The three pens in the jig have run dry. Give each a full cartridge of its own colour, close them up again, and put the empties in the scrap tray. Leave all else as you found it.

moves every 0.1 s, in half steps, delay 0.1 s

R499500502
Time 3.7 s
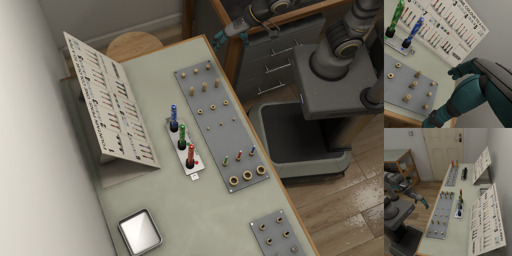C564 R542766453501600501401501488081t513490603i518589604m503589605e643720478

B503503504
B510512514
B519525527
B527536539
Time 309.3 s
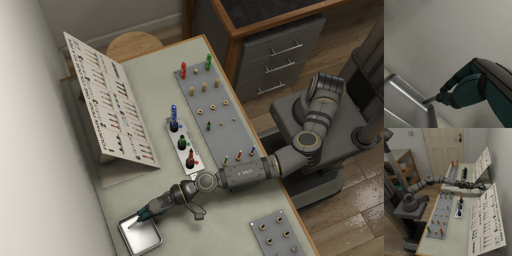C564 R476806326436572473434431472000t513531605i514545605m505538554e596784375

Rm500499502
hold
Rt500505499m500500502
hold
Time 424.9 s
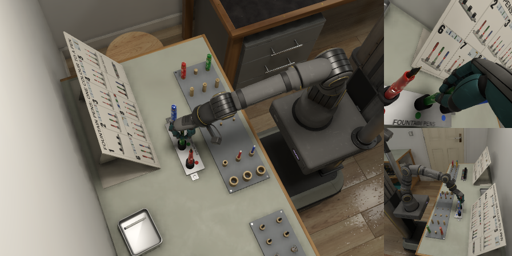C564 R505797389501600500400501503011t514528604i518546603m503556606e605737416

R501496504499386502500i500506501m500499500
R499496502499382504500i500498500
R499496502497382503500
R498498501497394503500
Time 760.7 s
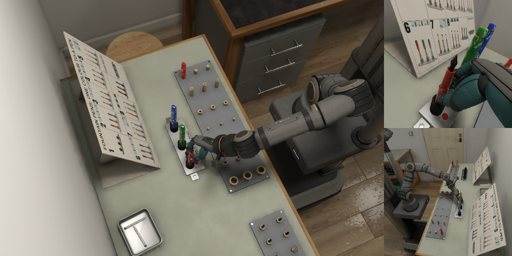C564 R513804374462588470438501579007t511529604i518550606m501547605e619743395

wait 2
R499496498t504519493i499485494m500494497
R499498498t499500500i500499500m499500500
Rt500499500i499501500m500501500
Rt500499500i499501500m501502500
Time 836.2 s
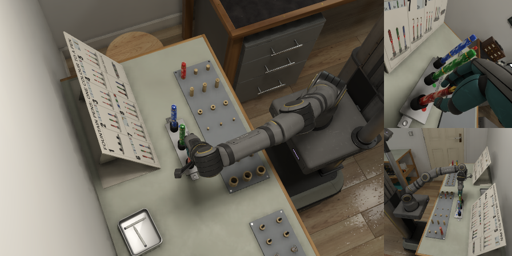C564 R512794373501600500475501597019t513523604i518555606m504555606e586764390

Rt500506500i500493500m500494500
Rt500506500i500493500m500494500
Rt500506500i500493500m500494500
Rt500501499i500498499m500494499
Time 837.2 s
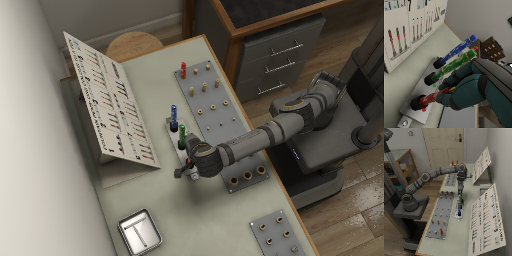C564 R511794373501600500475500597004t513530604i518547606m503546605e585764390

R499498502500498500500
R499498502500484500500t501514495i499490496m501496498
R500498500498466499500
R502498501498442499500i499489496
R501498502500422500500t502515495
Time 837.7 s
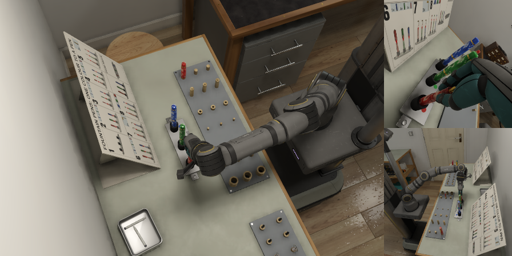C564 R511794373501600500465501594004t513530604i518547606m504546605e588761390

R504500501500406500500
R504500501500400500500
R504500501500398500500
R502500501500396500500
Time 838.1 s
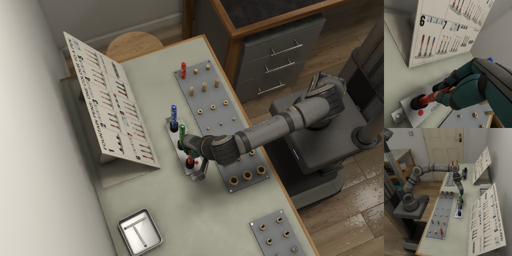C564 R512794373502600500425501567004t513530604i518547606m504546605e601749394

R502500501500396500500
R502500501500396500500
R503500503500398500500
R503500503498398499500
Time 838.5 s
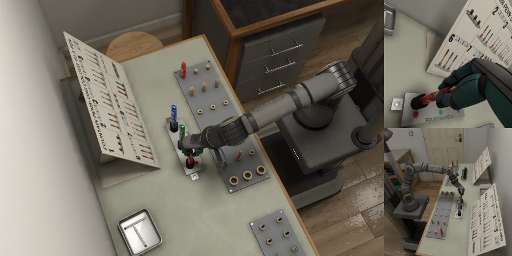C564 R512794374502600501401501517004t514530604i518547606m504547605e607739406

R503500503498398499500
R501500502498398499500
R501500504499398502500t500512495m500494497
R501500504498396501500
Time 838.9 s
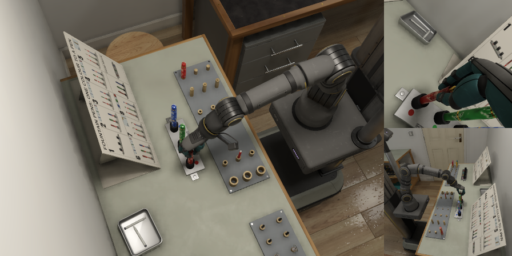C564 R512794374501600502407502462004t513531604i519548606m504548606e606735417

R499500504498396501500
R499500504498396499500
R497500503498396499500
R497500503498396499500
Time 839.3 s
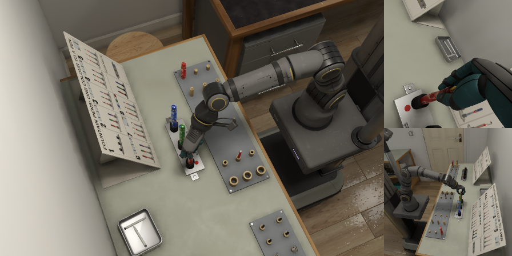C564 R512794374500600503441502419004t513531604i519547606m503547605e600736420

R497500503496396499500e417548489
R497498503496398499500
R498498506499412498500
R498498506499430498500
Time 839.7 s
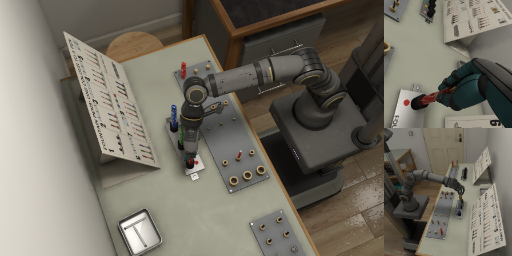C564 R512794374499600501493501400004t513530604i518547606m503547605e588743419

R498500506499454498500t502513496
hold
hold
hold
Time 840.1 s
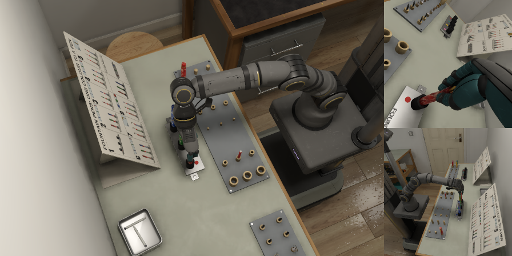C564 R511794374499600500518501402003t513531604i518547606m503547605e580749418

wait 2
Rt501506498i499494498m500497499
Rt500499500i500499500m500499500
Ri500501500m500501500
Rt500498500i500501500m500502500
Rt500498500i500502500m500503500
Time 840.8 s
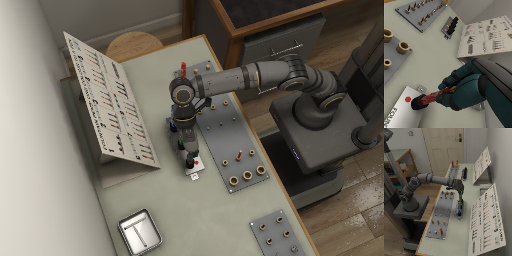C564 R511794375499600500519501402007t513529604i519549607m503548606e579750418

Rt500497500m500503500
Rt500493500i499509498m500508499
Rt500495500i499509498m501508499
R500498500i499507498m501505500
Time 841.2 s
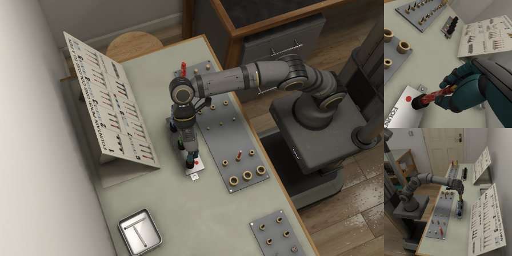C564 R511794375499600501518501402017t513524604i518554606m503554605e579750418

Ri500501500m500501501
hold
Ri500498501m500499500
R500500500500510500500
R500500500500528500500
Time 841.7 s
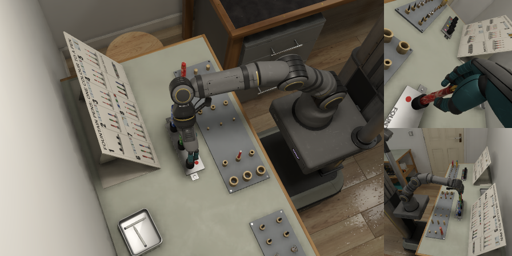C564 R511794375499600501518501402021t513523604i518557605m503556605e579750418

R500500500500556500500
R502498499500586500500
R502498499500606500500
R502498501502618501500
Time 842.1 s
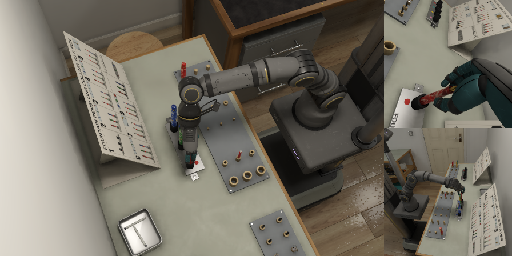C564 R512794374500600501487501401021t513522604i518556606m504556605e585745419

R499498502501624502500
R499498502501624502500
R500498500499626502500
R499498498499624502500
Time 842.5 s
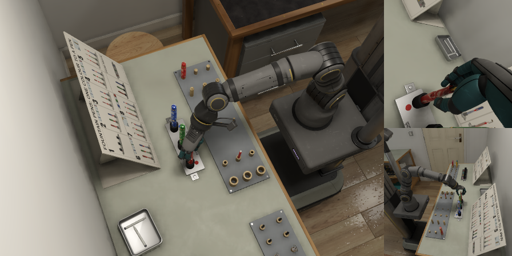C564 R512795375502600502429503430021t513522604i518556606m504556605e600737420

R499498498499624502500
R497494497501624504500
R496494499503626505500e514524421
R494494500503628505500
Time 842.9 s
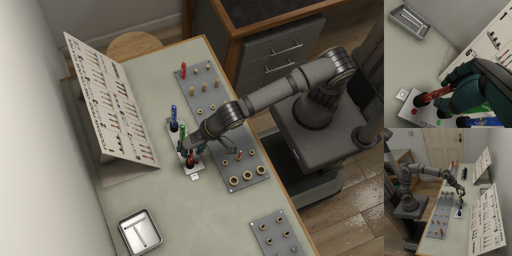C564 R513795374503600500401503489021t513522604i518556606m504556605e606736415

R494494500503628505500
R496496501503628503500
R496498499504628501500
R498498499504626501500
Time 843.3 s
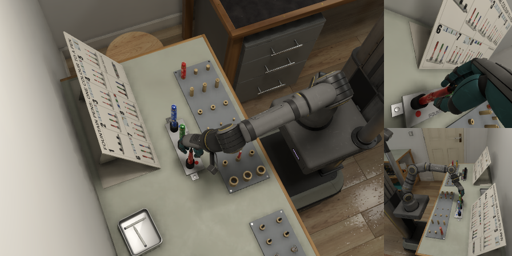C564 R512794374502600499417502555021t513522604i518556606m504556605e605742401

R501502498504616499500
R501502498502596499500
R502504501502570499500
hold
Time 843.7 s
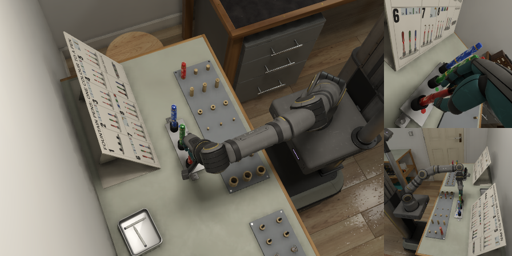C564 R511794373501600499463501593021t513522604i518556606m504556605e592758390

hold
R501502502501506498500
hold
R499500502
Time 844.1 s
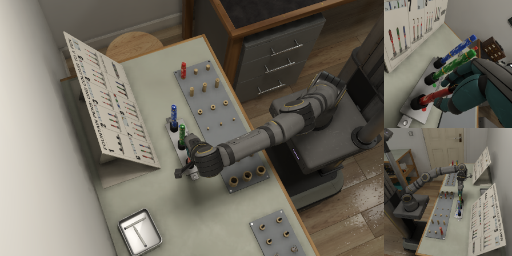C564 R512794373501600500475501597021t513522604i518556606m504556605e586764390

hold
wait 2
Rt500504500i500494500m500495500
hold
Rt500504500i500493500m500495500
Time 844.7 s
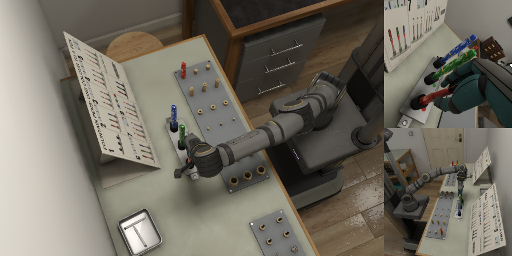C564 R512794373501600500475501597017t513524604i518554606m504554605e585764390

Rt500504500i500493500m500495500
Rt500504500i500493499m500495500
Rt500504500i500498499m500495500
Rt500499500m500495500
